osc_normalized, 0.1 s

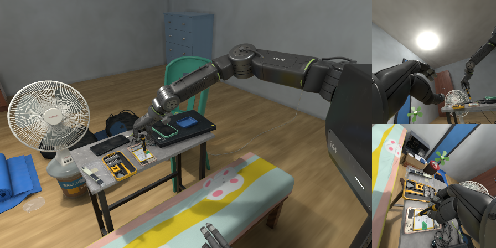R 671 -292 104, 4 -4 -100, 98 19 3, 6, tips 12 30 104, 19 48 105, 5 49 104, -9 36 47, -18 35 42. L 399 81 110, 54 -82 -19, -42 -7 -90, 40, tips 13 -13 104, 20 -66 105, 5 -66 105, -9 -34 56, -18 -33 50. Camera 416 414 602, 11 -86 -50, -99 -12 0

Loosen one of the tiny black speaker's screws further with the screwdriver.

[0.003, -0.001, 0.003, 0.001, 0.001, -0.257, 1.00, 0.000, 0.000, 0.000, 0.000, 0.000, 0.000, 0.000, 0.000, 0.000, 0.000, 0.000, 0.000, 0.000, 0.000, 0.000, 0.000, 0.000, 0.000, 0.000, 0.000, 0.000, 0.00, 0.000, 0.000, 0.000, 0.000, 0.000, 0.000, 0.000, 0.000, 0.000, 0.000, 0.000, 0.000, 0.000, 0.000, 0.000]
